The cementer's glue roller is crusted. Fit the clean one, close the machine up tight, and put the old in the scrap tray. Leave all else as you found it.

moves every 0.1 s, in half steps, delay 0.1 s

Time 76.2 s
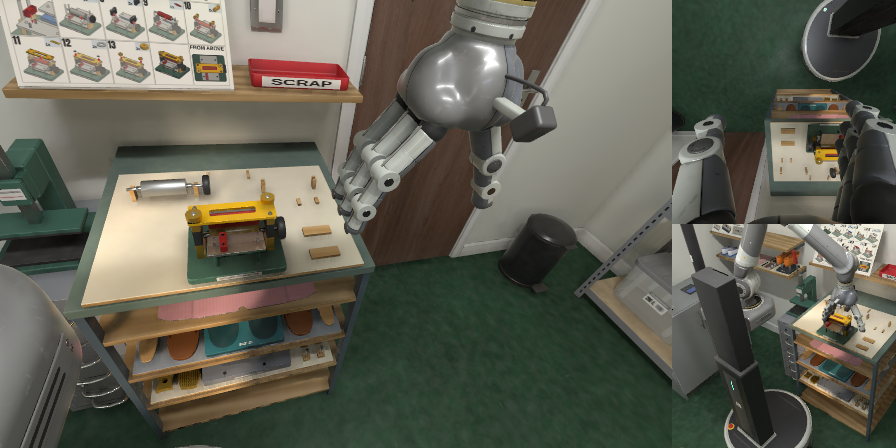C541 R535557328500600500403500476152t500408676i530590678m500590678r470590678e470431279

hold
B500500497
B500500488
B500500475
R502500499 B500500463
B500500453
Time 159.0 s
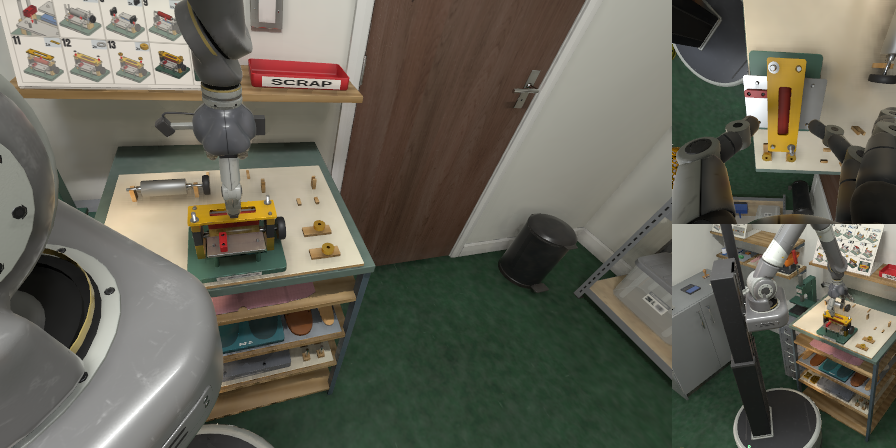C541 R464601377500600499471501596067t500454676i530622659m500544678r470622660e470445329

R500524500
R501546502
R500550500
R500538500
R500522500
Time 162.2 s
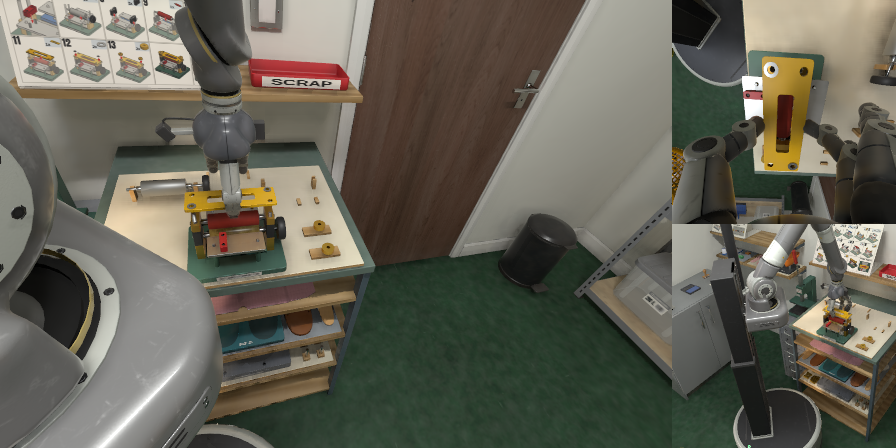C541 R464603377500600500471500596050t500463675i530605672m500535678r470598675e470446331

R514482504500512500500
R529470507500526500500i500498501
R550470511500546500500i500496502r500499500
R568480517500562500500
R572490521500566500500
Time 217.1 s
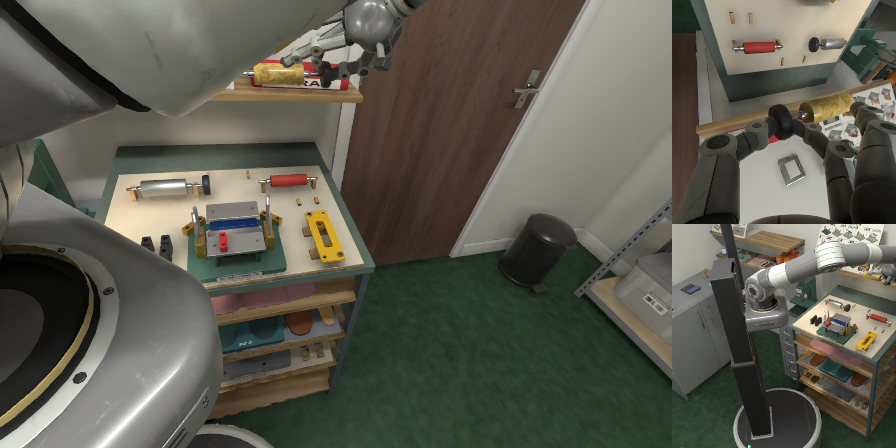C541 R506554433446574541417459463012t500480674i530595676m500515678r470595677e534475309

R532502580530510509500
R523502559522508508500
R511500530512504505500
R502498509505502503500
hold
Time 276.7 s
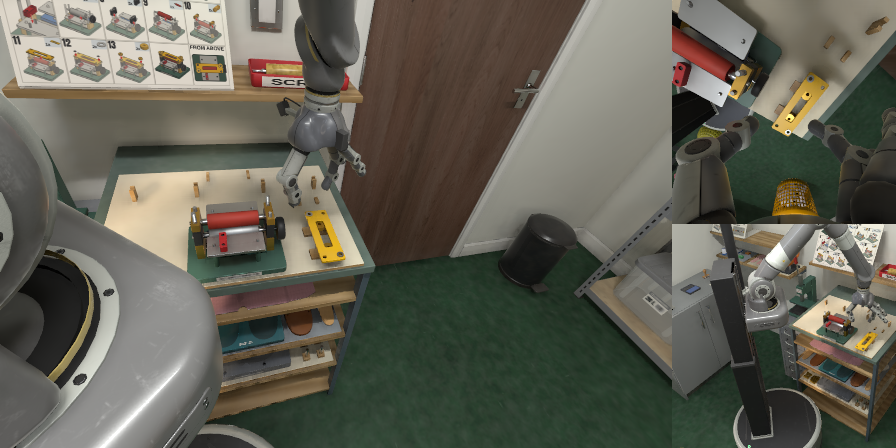C541 R505603388500600500577500564067t500454676i530624657m500544678r470624657e485453334

R542562510500560500500i500501500
R536582509500550500500
R522578505502530499500
R510560502502512499500
R502532499
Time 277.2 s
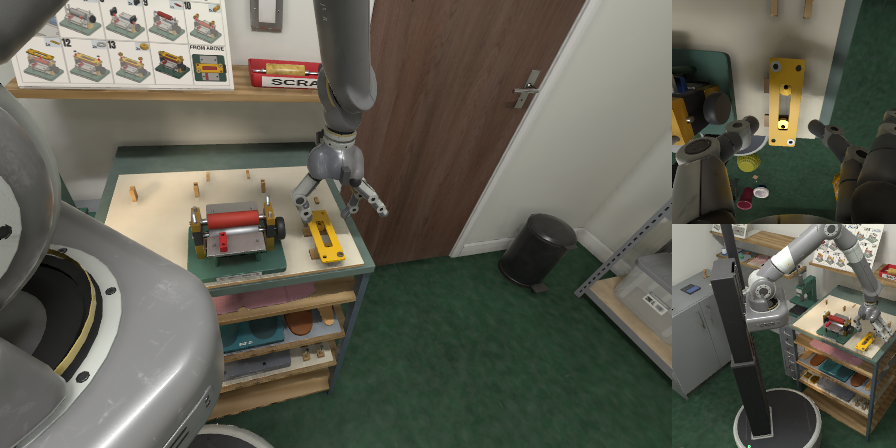C541 R513621390499600499596501529067t500454676i530625657m500544678r470624657e489468345

R500510500502500499500
hold
hold
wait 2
R498500501
hold
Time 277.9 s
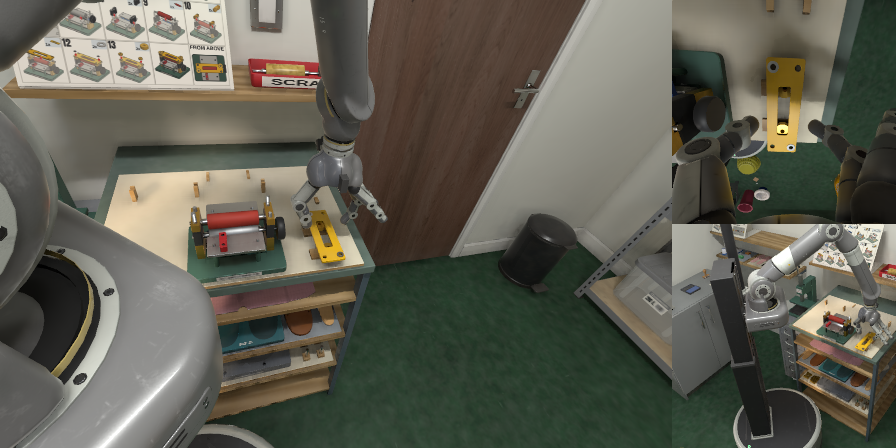C541 R513623390500600500596500529067t500454676i530625657m500544678r470624657e489468345

hold
hold
R499522498
R499544498
R500550500
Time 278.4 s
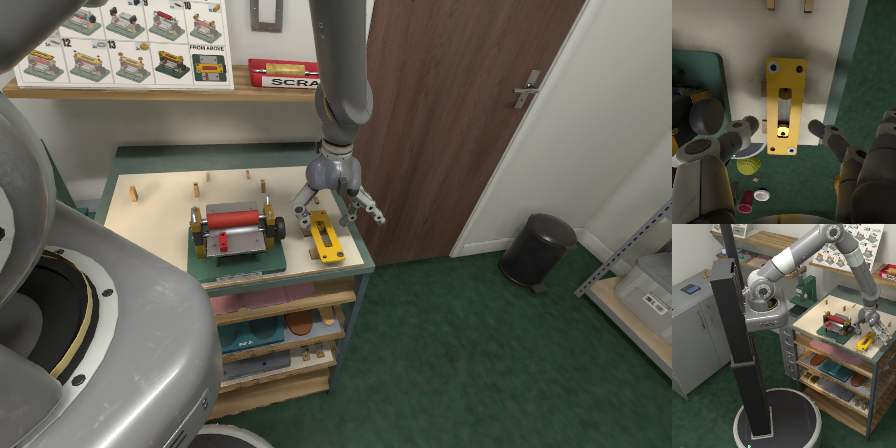C541 R512627390500600500596500529067t500453676i530625657m500544678r470624657e490472347

R501540502
R500522500
hold
hold
hold
Rt500505500m500495500
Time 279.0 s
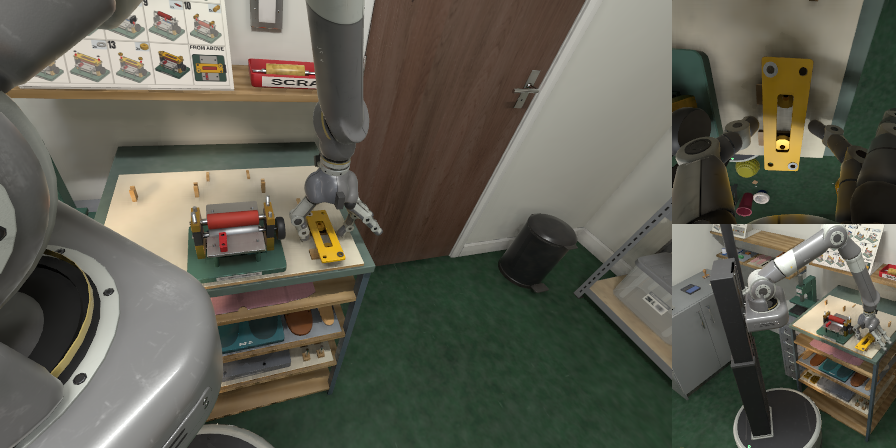C541 R513633390500600500596500529067t500453676i530625657m500544678r470624657e491476349

hold
Rt500505500m500495500
Rt500505500m500495500
Rt500505500m500495500
Rt500505500m500495500
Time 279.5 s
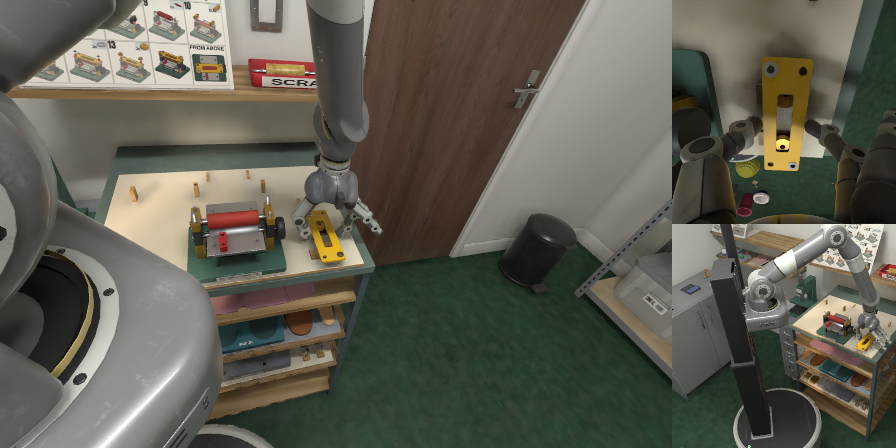C541 R513633390500600500596500529055t500459676i530625657m500538678r470624657e491476349

Rt500501500m500499500
Rt500507499i500498502m500488497r500497503
Rt500514497i500494505m500477494r500494505
Rt500520495i500491508m500469490r500493506
Ri500492506m500471491r500492506
Rt500521494i500492506m500470490r500492506
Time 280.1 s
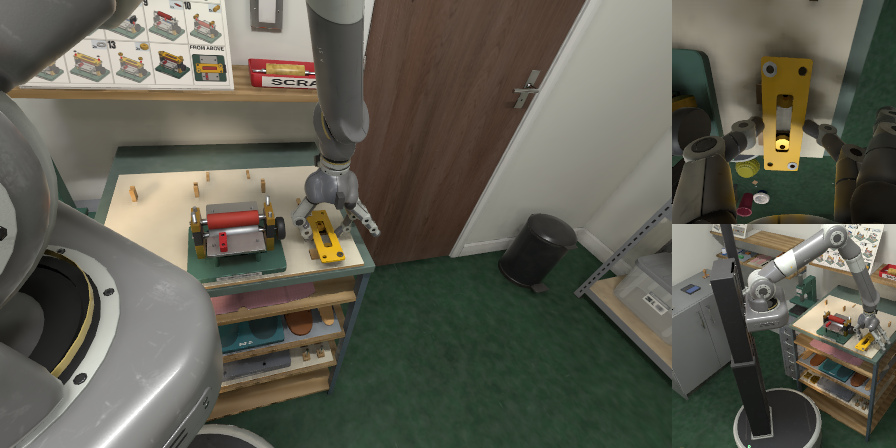C541 R513633390500600500596500529050t500462676i530617664m500535678r470617663e491476349

Ri500492506r500492506
Ri500492505r500492505
R500496500t500520495i500492505r500492505
R500490500r500492505
R499472498i500494503r500492505
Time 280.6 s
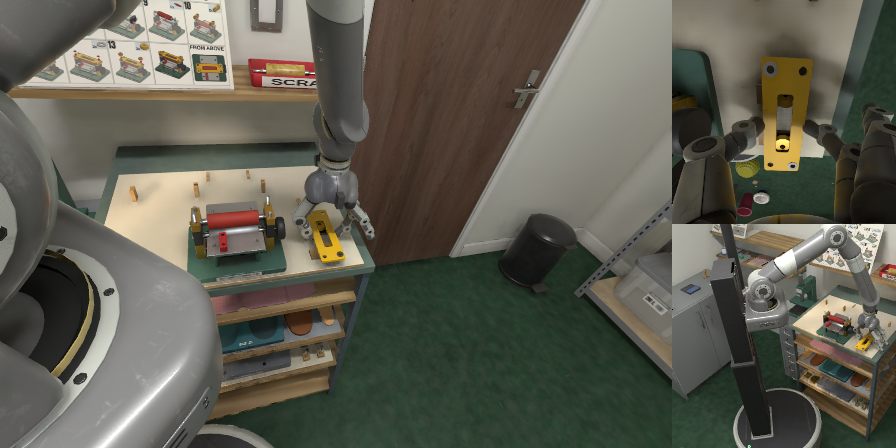C541 R513632390500600500596500529050t500462675i530605671m500535678r470605671e491476349

R499450498500498500500r500492504
R494420499500494500500i500495503
R487400497500490500500i500495502r500496501
R478392495500480500500r500497501
R467398491497470500500
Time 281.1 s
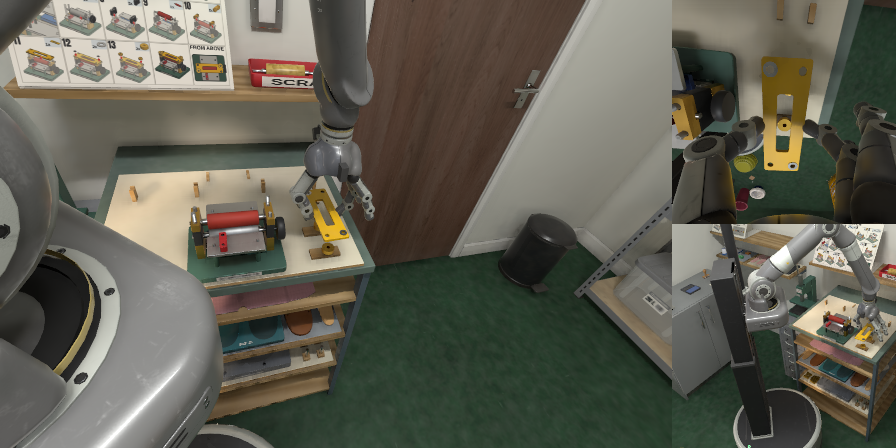C541 R510610389500600501593500538050t500462675i530597675m500535678r470596676e486459339

R451412488497456500500i500498501
R438432484498442501500
R428458482498434501500
R427482480497432500500
R425496481497432500500
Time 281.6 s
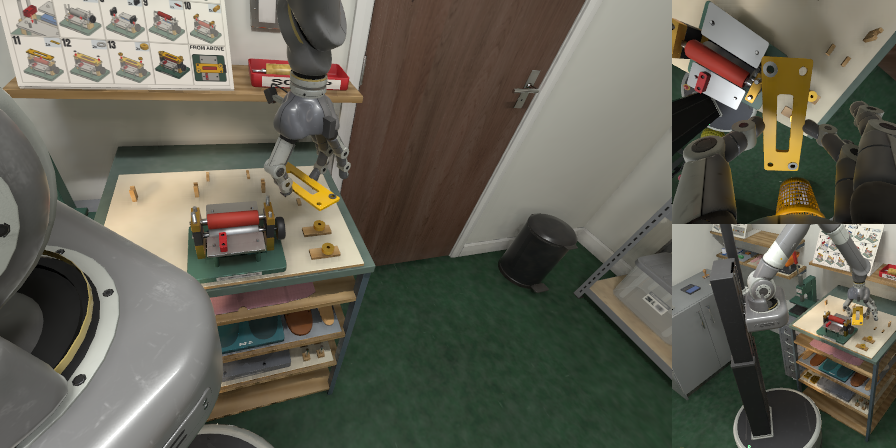C541 R493595384501600500559499580050t500462675i530595676m500535678r470595676e478446328

R426502483498432501500
R427506480498434501500
R427508480500434500500
R426516483500434500500
R431524482498436501500
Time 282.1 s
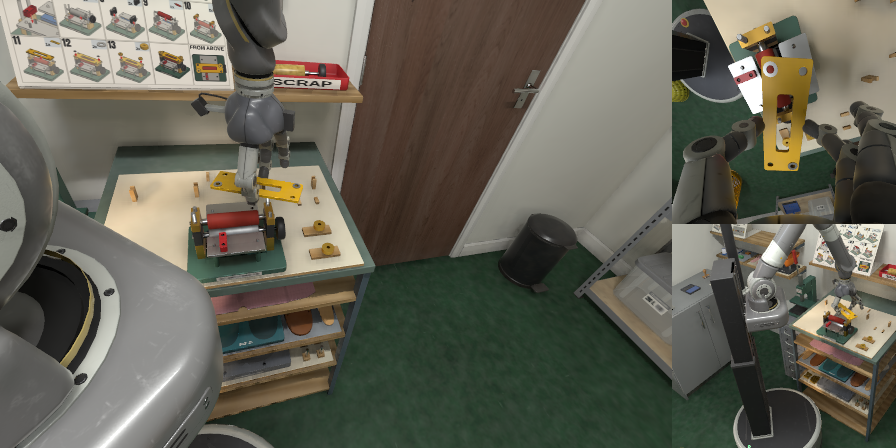C541 R474596380501600500505500600050t500462675i530595676m500535678r470595676e475444326

R446534485498452501500
R467536491500470503500
R482524494500486503500
R496506498500496500500
hold
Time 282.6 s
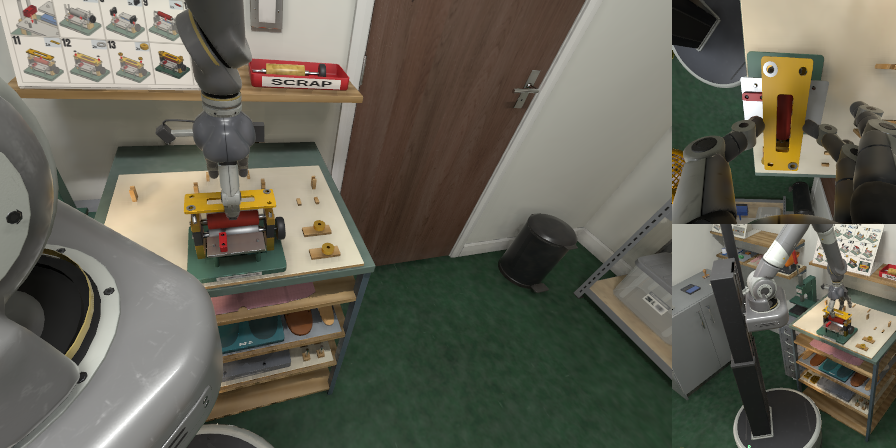C541 R464604377500600500472500596050t500462675i530595676m500535678r470595676e473447331

hold
R500500500
R500502500
R500508500
R501512502
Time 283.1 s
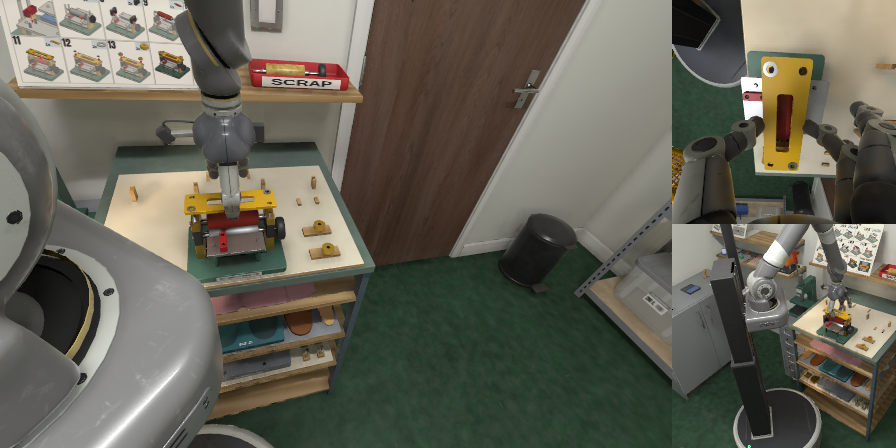C541 R464604377500600500472500596050t500462675i530595676m500535678r470595676e472448332

R501508502
hold
hold
hold
hold
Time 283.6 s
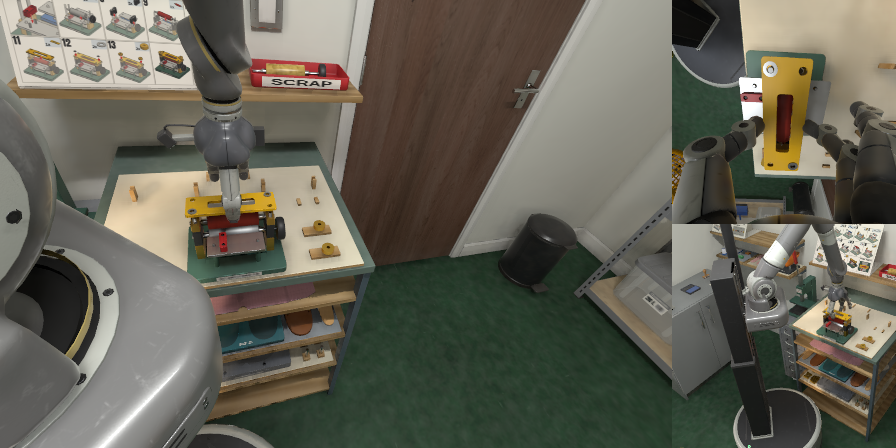C541 R464606377500600500472500596050t500462675i530595676m500535678r470595676e472449333

hold
hold
R500512500
R500524500
R500526500
R500518500
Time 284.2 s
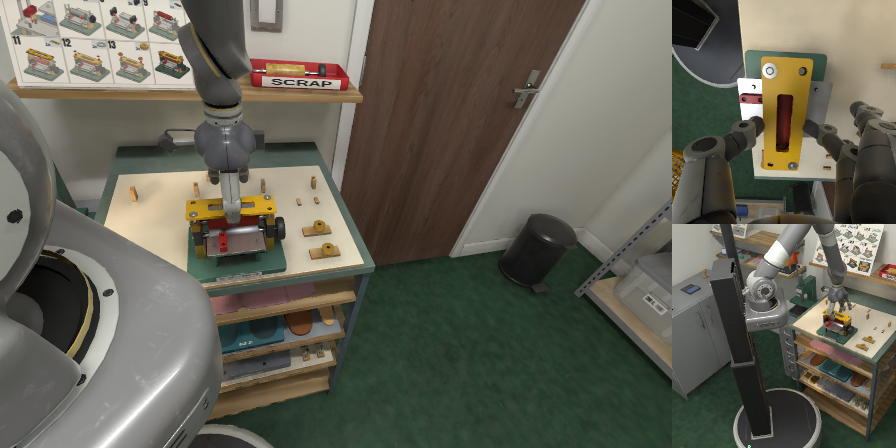C541 R464609377500600499472501596050t500462675i530595676m500535678r470595676e472451336

R500510500
R500502500
hold
hold
hold
R500500500t500510498m500485497
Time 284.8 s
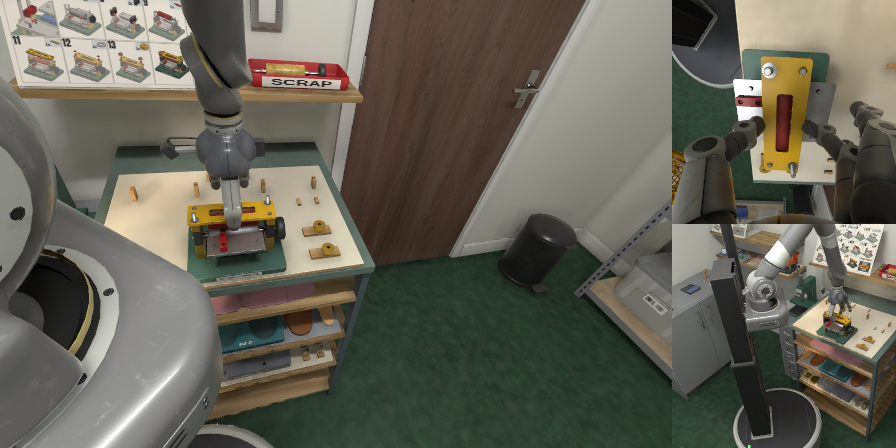C541 R464611377500600500472500596050t500462676i530595676m500535678r470595676e472452337

Rt500501500m500499500
Rt500499500m500500499
R502496499500496500500t500498500m500501500
R510478500500484500500t500497500m500501500
R521460501500470500500t500493500i500508496m500507500r500509496
R542460501500444500500i500517491r500519490
R557470503500422500500i500522486r500520488
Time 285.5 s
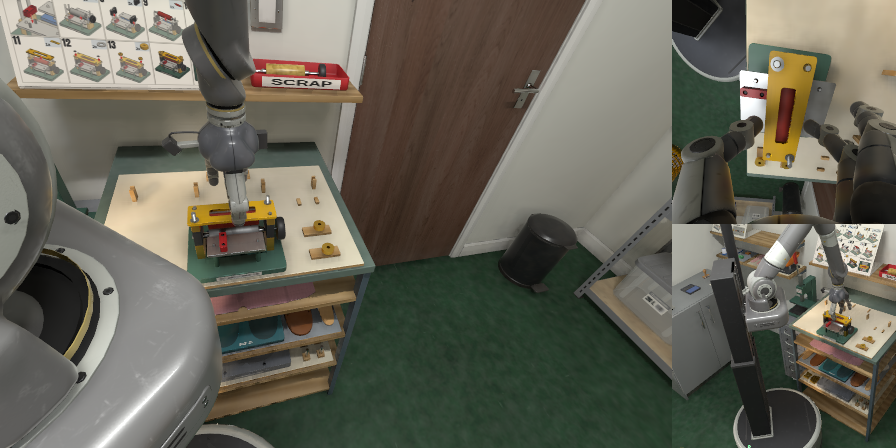C541 R467605377500600500455500589061t500457676i530599674m500540678r470600674e478448331

R563480505500414500500i500516489r500516489
R563488505500412500500i500513490r500512491
R564494502500412500500m500501500r500508493
R564500502500412500500i500505496r500505496
R562502503499410498500
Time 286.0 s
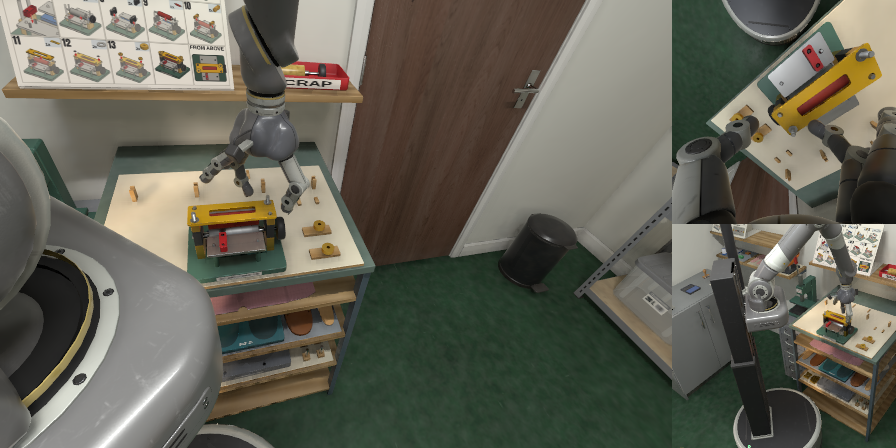C541 R485601378500600501403500526067t500454676i530622659m500544678r470622659e497450324

R563506505499410498500i500502499
R562510503500412500500
R564516502500410500500e579540474
R565526501500406500500e603562465
R568540504500408500500i500501499e604580463
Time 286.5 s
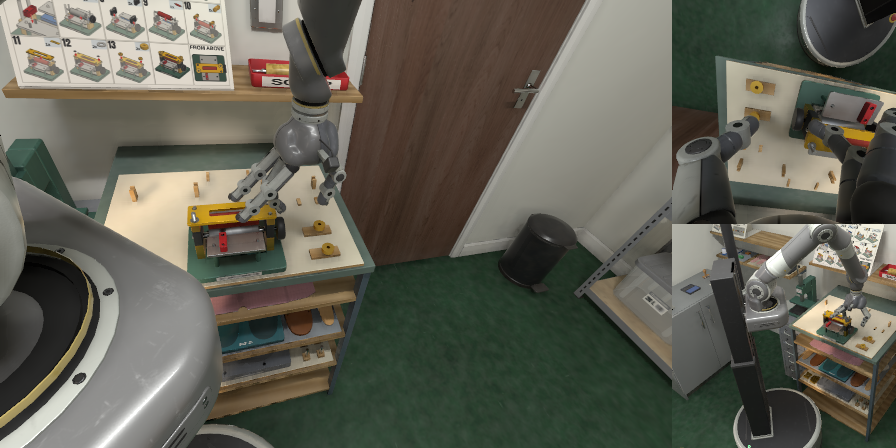C541 R502604379500600500419500442067t500453676i530624658m500544678r470625657e519461317

R565562506500414500500e580582484
R551576505502426499500e551574505
R528574503502456499500
R510556500502482499500
R502528499
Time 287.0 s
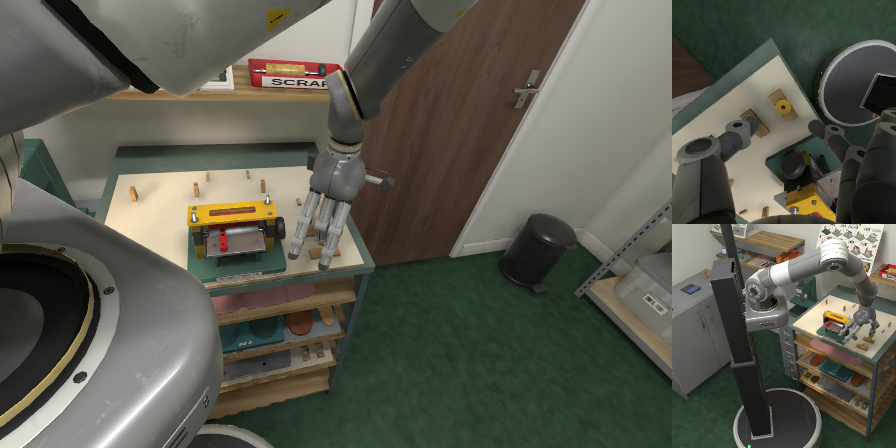C541 R515622380500600499469499405068t500453676i530623658m500544678r470624657e532479317

hold
hold
hold
R500524500t500506500m500494500
R500546500t500512500m500488500
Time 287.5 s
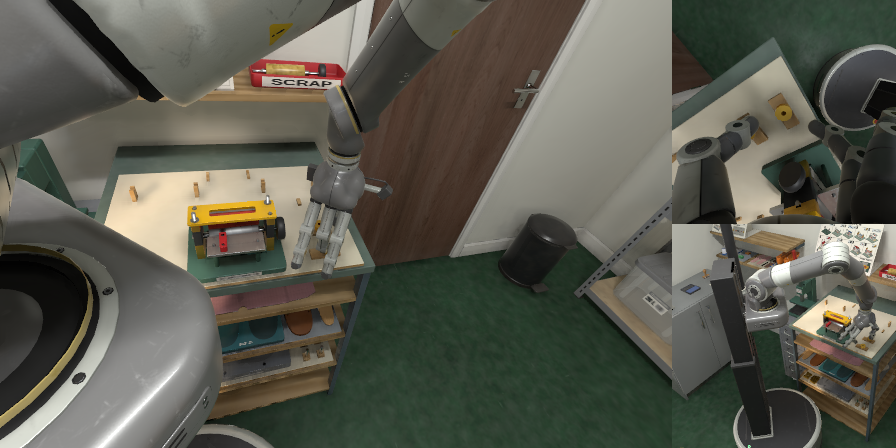C541 R516624380500600500470500405067t500454676i530623658m500544678r470624657e532481319

R501550502t500512500m500488500
R500540500t500502500m500498500
R500520500t500508498i500499501m500489497r500498502
Rt500502500i500501499m500498500r500500499
Rt500509498i500499500m500488497r500498501
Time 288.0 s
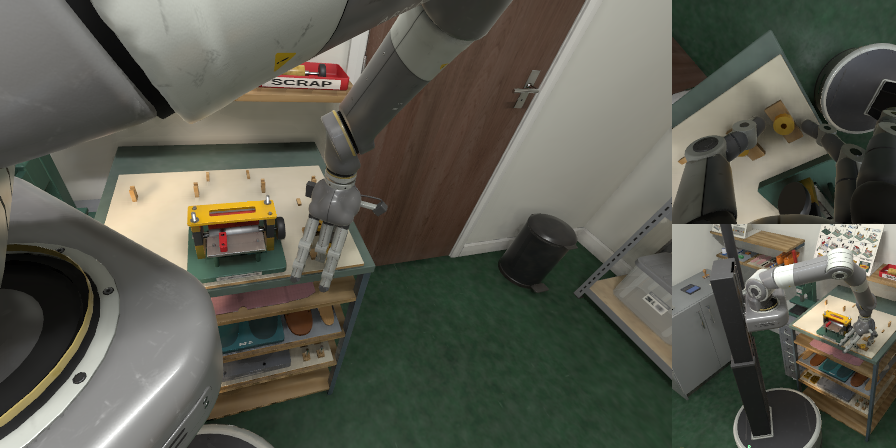C541 R516634380500600500470500405046t500464676i530623659m500533677r470624658e533487322

R499500498t500502501i500502498m500501502r500501499
Rt500503500i500502498m500497500r500503497
R500500500t500501501i500505496m500501502r500505495
Rt500504501m500497501
Rm500497501
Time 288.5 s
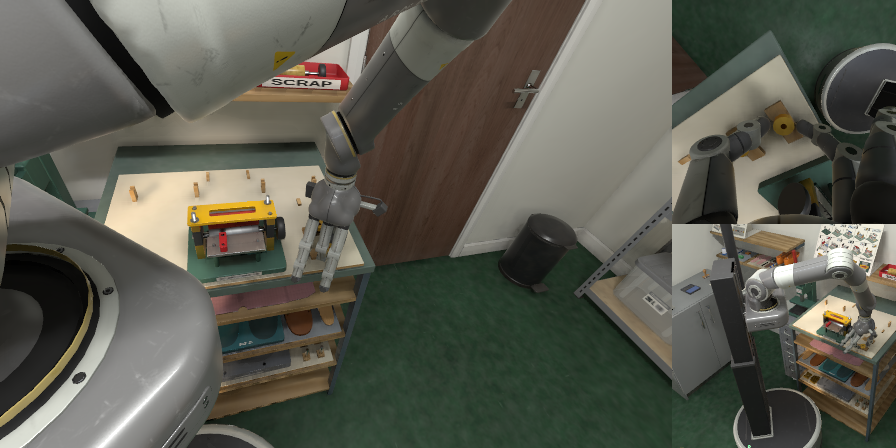C541 R516634380500600500470500405034t500470676i530622659m500527678r470620661e533487322

Rt500505500m500495500
Rt500506500m500495500
Rt500506500m500495500
Rt500502499m500497499
Rt500506498i500497502m500489496r500503497
Rt500512495i500494506m500481492r500499500
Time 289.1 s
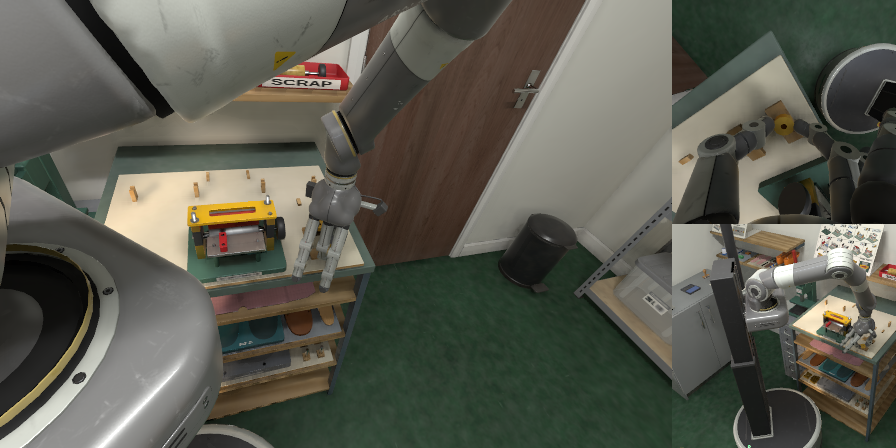C541 R516634380500600500470500405025t500475676i530624657m500523679r470619662e533487322

Rt500514495i500493506m500478491r500496503
Rt500514495i500492506r500495504
Rt500514495i500492506m500478491r500497502
Ri500492506r500498501
Ri500492505r500498501
